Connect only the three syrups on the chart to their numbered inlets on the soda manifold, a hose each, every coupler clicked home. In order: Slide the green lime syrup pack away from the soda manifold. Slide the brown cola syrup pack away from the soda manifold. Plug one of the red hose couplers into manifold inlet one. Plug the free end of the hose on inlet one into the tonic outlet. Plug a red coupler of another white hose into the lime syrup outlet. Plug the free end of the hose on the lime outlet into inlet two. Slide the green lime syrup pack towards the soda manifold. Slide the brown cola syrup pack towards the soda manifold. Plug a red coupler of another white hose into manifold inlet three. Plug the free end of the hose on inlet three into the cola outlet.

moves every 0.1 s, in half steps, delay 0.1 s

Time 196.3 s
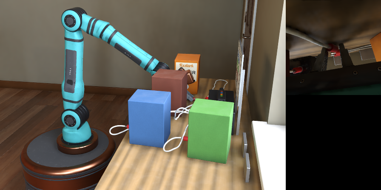C522 R565677673575565487517500598028

hold
hold
hold
hold
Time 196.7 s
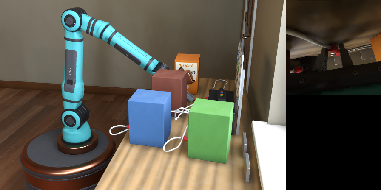C522 R565677673575564487518500598028

hold
hold
hold
R498498500500500500472
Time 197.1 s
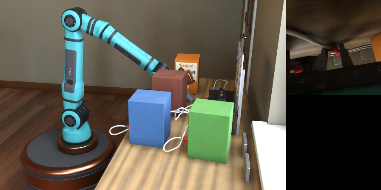C522 R565677673575564487517500598028

hold
hold
hold
R498494500
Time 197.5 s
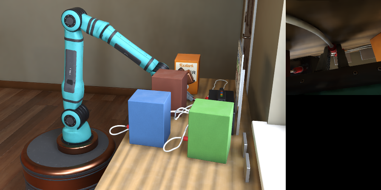C522 R565677673575564487517500598016

R498482500
R498466502
R498446502
R498436502
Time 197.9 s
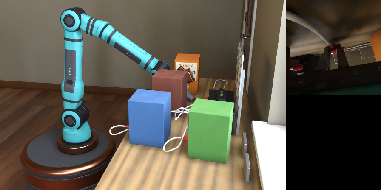C522 R565674673575564487517500598016

R498448500
hold
hold
hold
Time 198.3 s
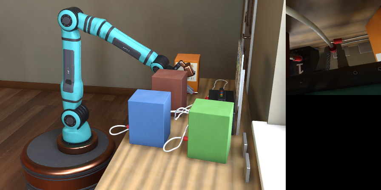C522 R565667673575564487517500598016

hold
R483470505
R462442513500502500500
R425424521500504500500
R391430530498506500500
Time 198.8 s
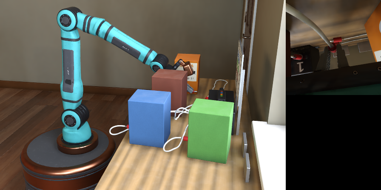C522 R563664674575564487518500598016

R366452533498508500500
R354470534500508500500
R346486526500508502500
R343494512500508502500
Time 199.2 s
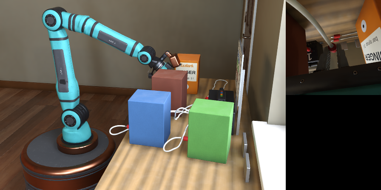C522 R544654678575564483521501598016

R344496491500508502500
R347498471500510502500
R360500443500510502500
R376504415501510502500
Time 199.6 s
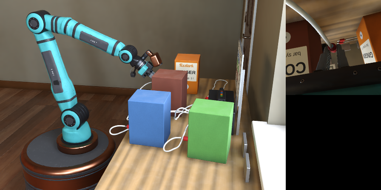C522 R522653679574564481525500597016

R410520392501510502500
R443536383498510501500
R479556396498508501500
R501564418
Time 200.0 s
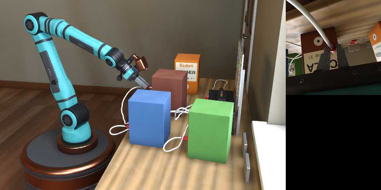C522 R502656664573565477530500595016

R512558446
R514546466
R508526480
R503512490500502500500
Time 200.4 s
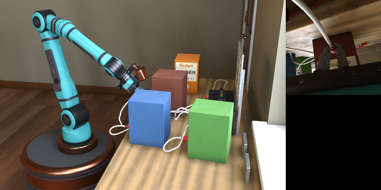C522 R503666653572565475532500595016

hold
hold
hold
R504498501
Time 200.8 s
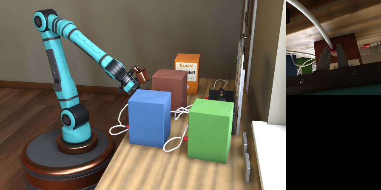C522 R503668652572565475533500594016

R508498499
R514498497
R517498494
R517498494
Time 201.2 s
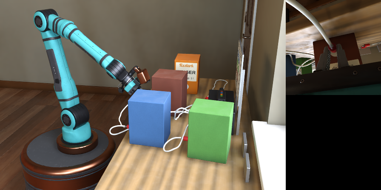C522 R505668652572565475533500594016

R519498493
R519498493
R519498493
R518498491
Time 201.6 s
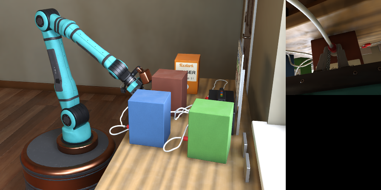C522 R508668651572565475533500594016

R519498493
R517498494
R517498494
hold
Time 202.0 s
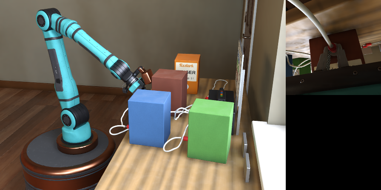C522 R510668650572565475533500594016

hold
R501498497
R496498499
hold
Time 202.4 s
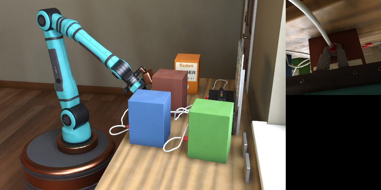C522 R511668649571565475533500594016

hold
hold
R500498500
R502498499500500500517
hold
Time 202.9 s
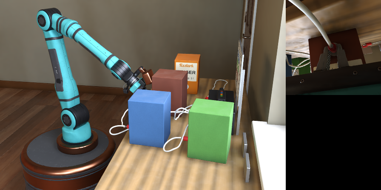C522 R511668649572565475533500594016

hold
R500498500
R498496501
R489488504
R477476508
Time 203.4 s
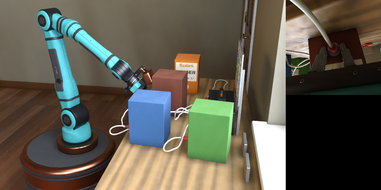C522 R512668649572565475533500594033

R468460511
R464446513
R466434512
R470432511
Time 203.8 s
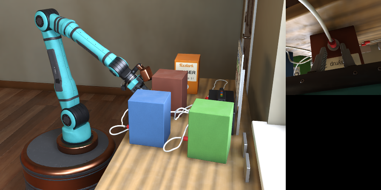C522 R508663651572565475533500594033

R479448505
R488470502
hold
hold
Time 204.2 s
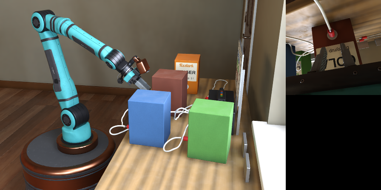C522 R504654652572565475533500594033

hold
R489468498500500500540
R478436493501500502540
R470398474503500508536
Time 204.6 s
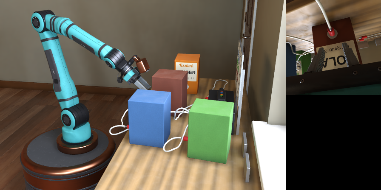C522 R503652652572565475533500594055

R467380454505500513500
R470370432507500519500
R473370421508500523500
R476370413508500523500
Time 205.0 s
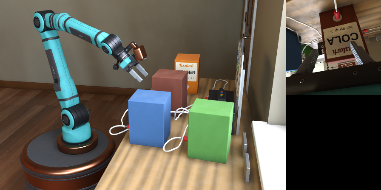C522 R498633644567571477533500595080

R478374410508500525500
R478374410507500525500
R476374413507500525500
R478380417508502523500
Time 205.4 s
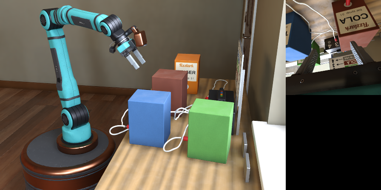C522 R495613630557580480532500595080

R480388422507502521500
R481406433506500517500
R483424445505500515500
R488450466
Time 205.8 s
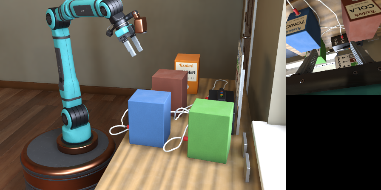C522 R492595618547587483533500594080

hold
hold
hold
hold
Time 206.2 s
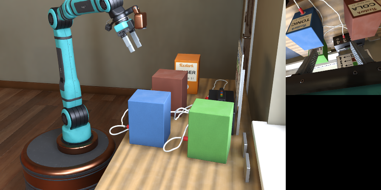C522 R491591614544588485533500594080

hold
hold
hold
hold
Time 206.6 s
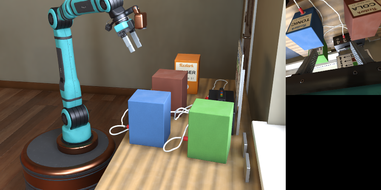C522 R491591614544588485533500594080

hold
hold
hold
hold
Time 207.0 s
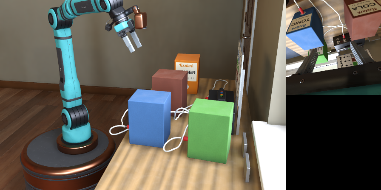C522 R491591614544588485533500594080

done
